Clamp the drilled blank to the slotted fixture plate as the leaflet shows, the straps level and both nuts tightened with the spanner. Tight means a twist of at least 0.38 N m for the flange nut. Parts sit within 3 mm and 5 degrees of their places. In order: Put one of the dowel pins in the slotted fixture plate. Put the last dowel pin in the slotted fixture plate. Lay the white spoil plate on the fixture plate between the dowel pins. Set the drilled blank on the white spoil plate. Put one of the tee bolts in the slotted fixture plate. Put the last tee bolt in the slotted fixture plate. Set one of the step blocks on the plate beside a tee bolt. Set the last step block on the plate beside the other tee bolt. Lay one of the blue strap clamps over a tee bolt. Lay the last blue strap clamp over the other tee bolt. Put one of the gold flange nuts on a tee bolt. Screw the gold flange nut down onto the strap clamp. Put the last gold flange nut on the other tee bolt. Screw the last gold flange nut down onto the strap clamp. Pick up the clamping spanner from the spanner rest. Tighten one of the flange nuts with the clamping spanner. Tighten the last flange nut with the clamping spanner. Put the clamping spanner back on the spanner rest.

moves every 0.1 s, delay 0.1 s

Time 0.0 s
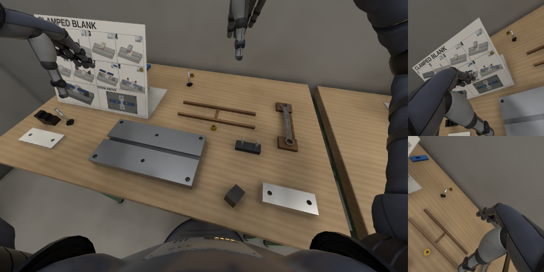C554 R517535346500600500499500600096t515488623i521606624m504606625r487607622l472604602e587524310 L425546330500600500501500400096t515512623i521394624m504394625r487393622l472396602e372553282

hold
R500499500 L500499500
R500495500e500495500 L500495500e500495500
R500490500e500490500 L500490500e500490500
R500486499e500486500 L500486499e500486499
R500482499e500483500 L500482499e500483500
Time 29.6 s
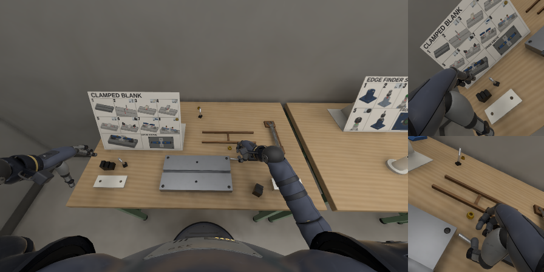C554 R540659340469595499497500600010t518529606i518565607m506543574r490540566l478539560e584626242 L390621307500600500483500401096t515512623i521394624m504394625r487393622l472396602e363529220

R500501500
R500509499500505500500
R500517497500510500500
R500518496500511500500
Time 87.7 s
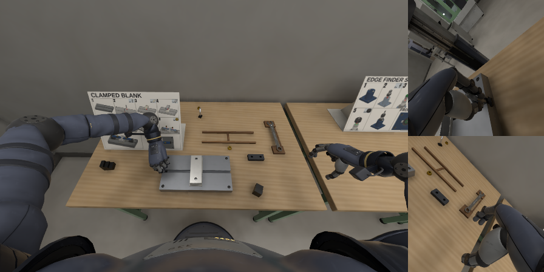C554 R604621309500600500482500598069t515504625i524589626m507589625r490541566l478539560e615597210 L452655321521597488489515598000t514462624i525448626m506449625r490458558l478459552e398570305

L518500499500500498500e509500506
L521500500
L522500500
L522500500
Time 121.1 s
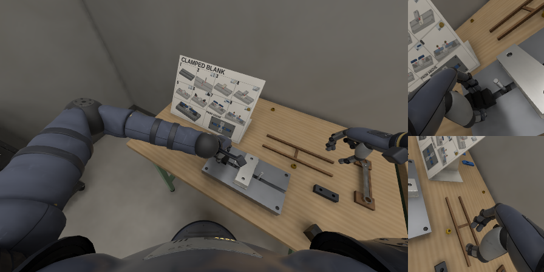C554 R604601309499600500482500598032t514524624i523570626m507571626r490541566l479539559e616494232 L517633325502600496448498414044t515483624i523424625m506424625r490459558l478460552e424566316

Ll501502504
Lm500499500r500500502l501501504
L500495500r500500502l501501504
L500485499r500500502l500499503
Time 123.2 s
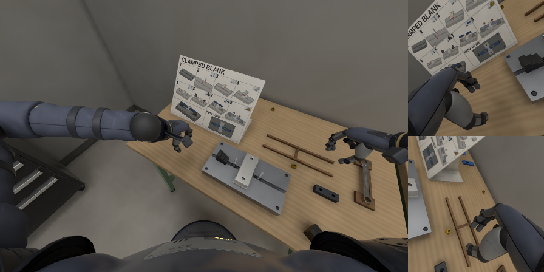C554 R604601309499600500482500598032t514524624i523570626m507571626r490541566l479539559e616495232 L472615330502600498460499409049t515485624i524422625m506421625r490460566l479461560e379550292

Re499499501 L441489491500495500500e459493442
L442489489500495501500e464495437
L442491486500495501500e471500433
L442490484500495501500
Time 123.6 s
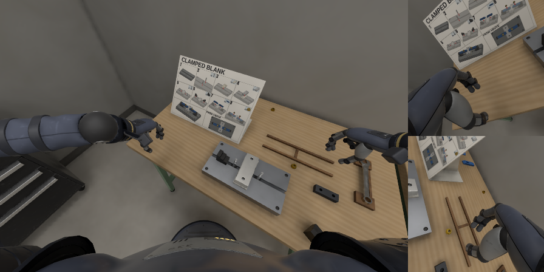C554 R604601309499600500482500598032t514524624i523570626m507571626r490541566l479539559e616494232 L446610326502600499467499406049t515485624i524422625m506421625r490460566l479461560e363548265

L442490482500495501500
L443491481500495501500
L443491480500495501500
L443491480500495501500e505511432
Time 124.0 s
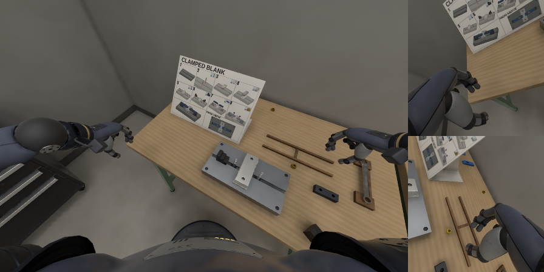C554 R604601309499600500482500598032t514524624i523570626m507571626r490541566l479539559e616495233 L421606318501600499474500404049t515485624i524422625m506421625r490460566l479461560e359551233

L444491480500495501500e510513440
L446491480500495501500
L453493483500496501500
L464495487500497500500
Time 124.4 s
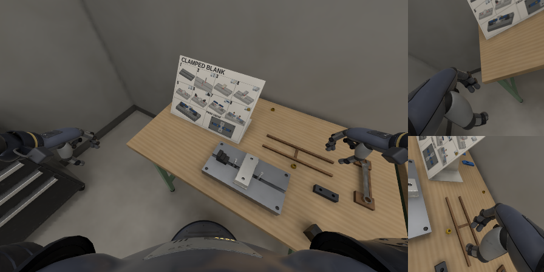C554 R604601309499600500482500598032t514524624i523570626m507571626r490541566l479539559e616494233 L398602310500600500481500402049t515485624i524422625m506421625r490460566l479461560e364555210

L478497493500498500500
L490498497
hold
hold
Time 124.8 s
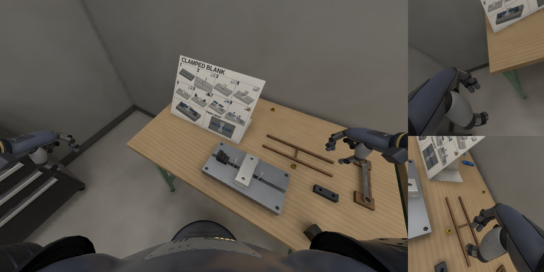C554 R604601309499600500482500598032t514524624i523570626m507571626r490541566l479539559e616494233 L390601307501600500483501401049t515485624i524422625m506421625r490460566l479461560e365555206

hold
R500498500 L500498500
R500492500e500492499 L500492500e500494501
R500483500e500484499 L500484500e500486501
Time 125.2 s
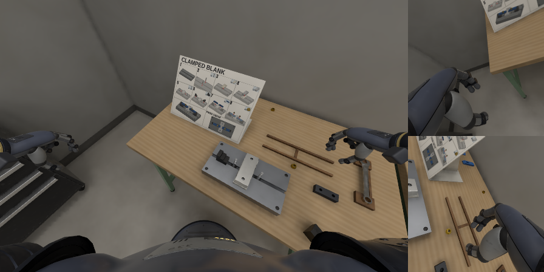C554 R604601309499600500482500598032t514524624i523570626m507571626r490541566l479539559e616494232 L389600307500600500483500401049t515485624i524422625m506421625r490460566l479461560e365555206

R500476500e499478497 L500477500e500480501
R500474499e499478496 L500474500e500479501
R500477499e500478498 L500476500e500478501
R500479500e500479500 L500478500e500478500
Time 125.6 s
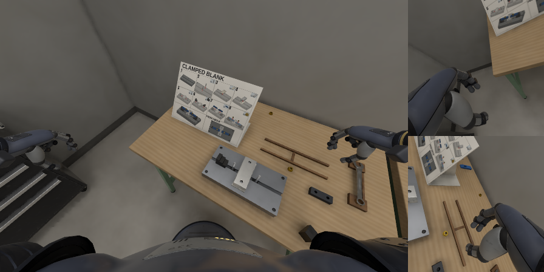C554 R604599309500600500482500598032t514524624i523570626m507571626r490541566l479539559e615494231 L389599307500600500483500401049t515485624i524422625m506421625r490460566l479461560e365555206

R500480501e500480500 L500480500e500480500
R500481500e501481501 L501482500e500481500
R500487500e503481505 L500487500e500480500
R500495500e503490505 L500494500
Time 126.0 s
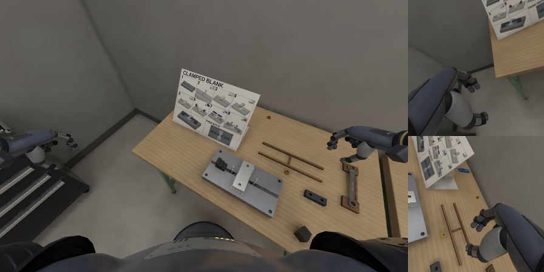C554 R604600309499600500482500598032t514524624i523570626m507571626r490541566l479539559e616494232 L389600307500600500483500401049t515485624i524422625m506421625r490460566l479461560e365555206

Re500497502
R500500500
hold
hold
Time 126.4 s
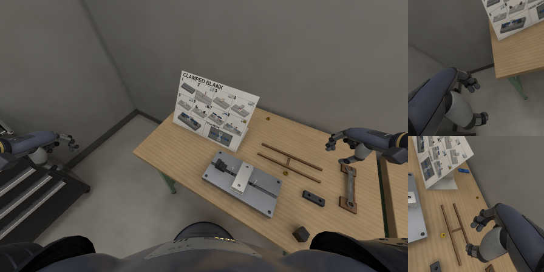C554 R604601309499600500482500598032t514524624i523570626m507571626r490541566l479539559e615494232 L389601307500600500483500401049t515485624i524422625m506421625r490460566l479461560e365555206

B500500499
L500499500 B500500492
B500500478
R501500500 L501499501 B500500462
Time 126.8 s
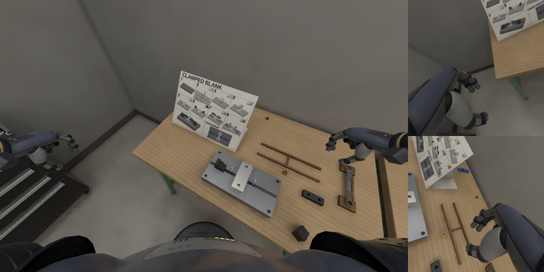C554 R604601309499600500482500598032t514524624i523570626m507571626r490541566l479539559e616494233 L390601307501600500483500401049t515485624i524422625m506421625r490460566l479461560e366555205

B500500449
R502500499 B500500440
L501500500 B500500432
L501500500 B500500427
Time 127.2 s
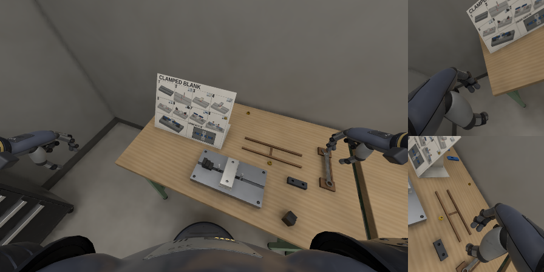C554 R605601309499600500482500598032t514524624i523570626m507571626r490541566l479539559e616494232 L390601307500600500483500401049t515485624i524422625m506421625r490460566l479461560e365555206

B500500426
B500500429
B500500434
B500500441
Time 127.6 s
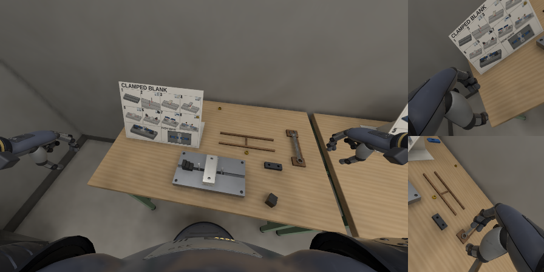C554 R605601309499600500482500598032t514524624i523570626m507571626r490541566l479539559e616494232 L390601307500600500483500401049t515485624i524422625m506421625r490460566l479461560e365555206

B500500452
B500500465
B500500480
R498499501 L498500499
